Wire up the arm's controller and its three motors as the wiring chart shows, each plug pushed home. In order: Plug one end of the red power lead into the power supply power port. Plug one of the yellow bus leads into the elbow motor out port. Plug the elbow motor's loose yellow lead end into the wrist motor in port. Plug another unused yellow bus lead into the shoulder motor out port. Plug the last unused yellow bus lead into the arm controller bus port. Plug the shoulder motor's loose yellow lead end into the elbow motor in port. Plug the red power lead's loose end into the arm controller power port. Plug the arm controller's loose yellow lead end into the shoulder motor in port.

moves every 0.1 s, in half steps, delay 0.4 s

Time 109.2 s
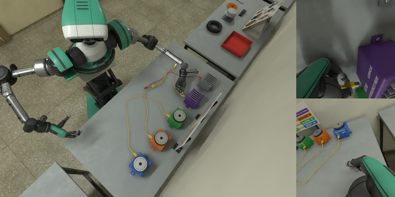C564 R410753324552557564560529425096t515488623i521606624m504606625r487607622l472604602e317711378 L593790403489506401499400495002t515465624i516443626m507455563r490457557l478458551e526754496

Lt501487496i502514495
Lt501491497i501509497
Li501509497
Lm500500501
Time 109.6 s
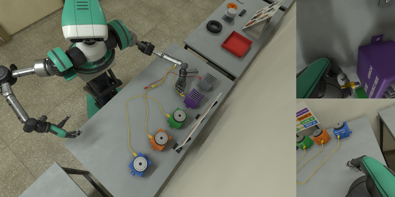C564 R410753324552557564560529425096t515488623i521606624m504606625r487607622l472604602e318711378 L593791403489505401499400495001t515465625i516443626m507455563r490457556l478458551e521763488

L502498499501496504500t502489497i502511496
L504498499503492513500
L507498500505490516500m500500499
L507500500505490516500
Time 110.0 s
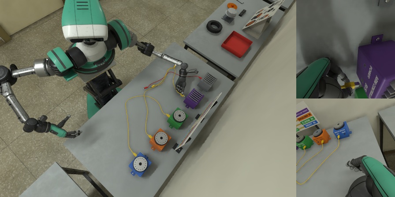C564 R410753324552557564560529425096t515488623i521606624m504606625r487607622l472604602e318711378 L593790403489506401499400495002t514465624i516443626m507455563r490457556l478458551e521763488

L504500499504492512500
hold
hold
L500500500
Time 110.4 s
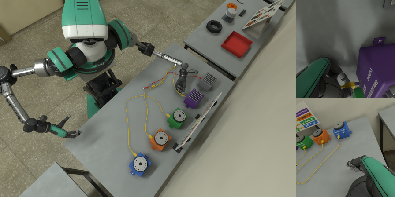C564 R410753324552557564560529425096t515488623i521606624m504606625r487607622l472604602e318711378 L593790403492506400505400494001t515466624i516444626m507455563r490457556l478458551e522763487

hold
L503502498497502500500
L506502495
L508500491
L511498489
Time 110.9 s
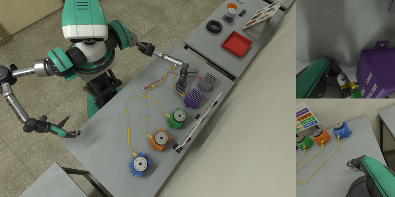C564 R410753324552557564560529425096t515488623i521606624m504606625r487607622l472604602e318711378 L594790403496508400511401492001t515466625i516444626m507455562r490457556l478458551e522762487

L515496486
L511498489t502488497i502512496
Lt502486496i502515495
Lt503484495i503517494
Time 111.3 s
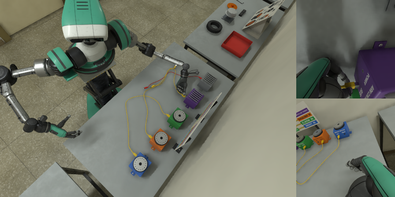C564 R410753324552557564560529425096t515488623i521606624m504606625r487607622l472604602e318711378 L596791402495507400511401493001t514465624i516444626m507455562r490457556l478458551e523762485

Lt504482493i504520492
Lt504480493i504522491
L505498494501498502500t505475489i504528486
L507496490502498503500t504474489i501529486
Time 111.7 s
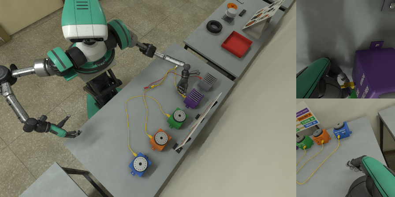C564 R410753325552557564560529425096t515488623i521606624m504606625r487607622l472604602e318711378 L597791401495507400511401492001t513464624i516443626m507455562r490457556l478458551e525761483

L509496488504500505500i504529486
L509494485504500505500
L508494484
L509494483501500502500
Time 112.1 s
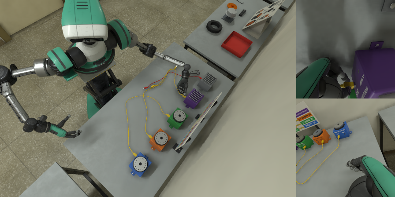C564 R410753325552557564560529425096t515488623i521606624m504606625r487607622l472604602e318711378 L597791400496508400512401492000t512463624i517443626m507455562r490457556l478458551e525761482

hold
L508496484
L503496488
hold
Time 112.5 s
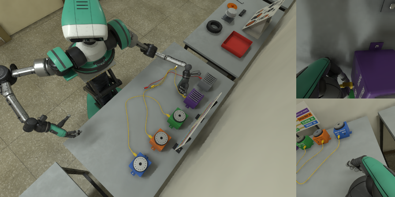C564 R410753325552557564560529425096t515488623i521606624m504606625r487607622l472604602e318711378 L598790400495510401515402489000t510462623i516442626m507455562r490457556l478458551e526759481

hold
L498496491t506481493i504523491
L495496496t502493498i501508498
Lt500501500i499500500
L499496498t499501500i499499500
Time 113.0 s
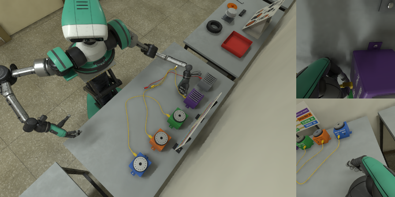C564 R410753325552557564560529425096t515488623i521606624m504606625r487607622l472604602e318711378 L599790399495511401516402489000t510462623i516442626m507455562r490457556l478458551e527758479

L503496518t499502500i499499500
L506492544t500502500i500499499
L506478566t501506500i500495499m500500502r500501501l500501501
L502464574t503509500i500492498r500500503l500500503
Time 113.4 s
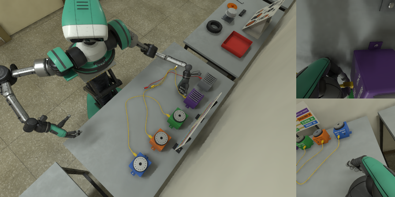C564 R410753324552557564560529425096t515488623i521606624m504606625r487607622l472604602e318711378 L598790399495510401516402489000t511463624i516441627m507455562r490457556l478458551e527759480

L494454568i499493499m500501507r500501504l501502505
L486454551t503505501i499497500m500501508r500502507l500501503
L488468527l501502504
Li500501500m499499503r500501504
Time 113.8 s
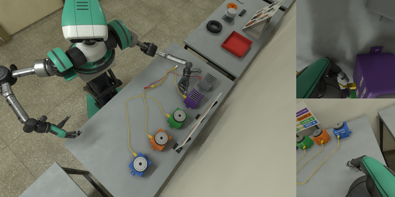C564 R410753324552557564560529425096t515488623i521606624m504606625r487607622l472604602e317711378 L599788406495510401516402489004t510466624i515439626m507455563r490457556l478458551e526758485

L500498500t501500500m499500502r500500502l501501503
L500500500500500500500m500500502r500500502
Li500501500m500500502l500500502
Lm500500502
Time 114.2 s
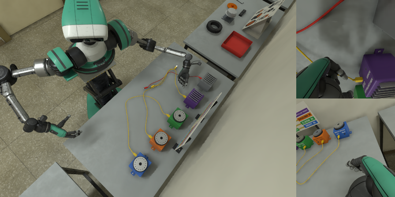C564 R410753324552557564560529425096t515488623i521606624m504606625r487607622l472604602e318711378 L597780417495510401515402489015t514474624i515432626m507456571r490460563l478460556e524757494

B500497500
B501488500
B503475500
B504462500
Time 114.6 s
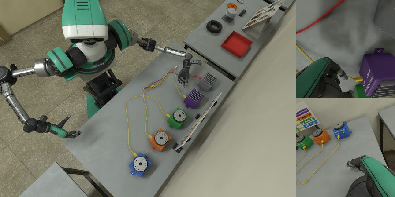C564 R410753324552557564560529425096t515488623i521606624m504606625r487607622l472604602e318711378 L597780417495510401515402489014t515474624i515432625m506456573r490460565l479461559e524757494

B505452500
B505445500
B506442500
B506442500
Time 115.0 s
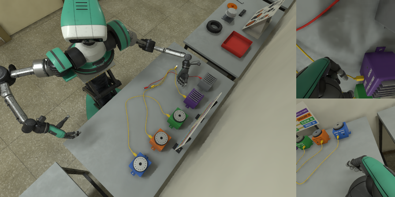C564 R408753323552557564560529425096t515488623i521606624m504606625r487607622l472604602e314711374 L596780416495510401516402490014t515474624i515433626m506456574r490460566l479461560e521757491

B506447501
B504455501
B503466500
B502478500
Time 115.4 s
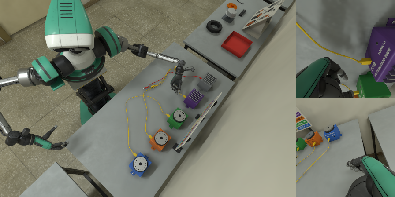C564 R392753305552557564560529425096t515488623i521606624m504606625r487607622l472604602e300711359 L579780399495510401515402489014t515474624i515433626m506456574r490460566l479461560e506757475

hold
hold
hold
hold
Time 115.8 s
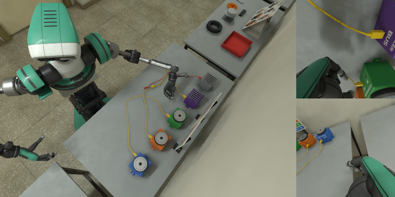C564 R379754291552556564560530425096t515488623i521606624m504606625r487607622l472604602e287711345 L566779385495511401515402489014t515474624i515433626m506456574r490460566l479461560e494757462

hold
hold
hold
hold
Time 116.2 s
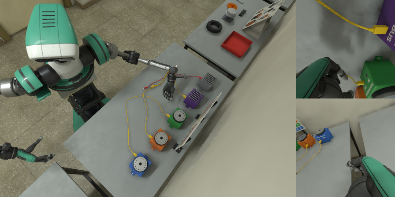C564 R378753291552557564560529425096t515488623i521606624m504606625r487607622l472604602e286711343 L565780384495510401516402489014t515474624i515433626m506456574r490460566l479461560e492757460

L503498518510492493500i500499500
L503492533519482483500
L504488548524478479500
L505488552525476481500
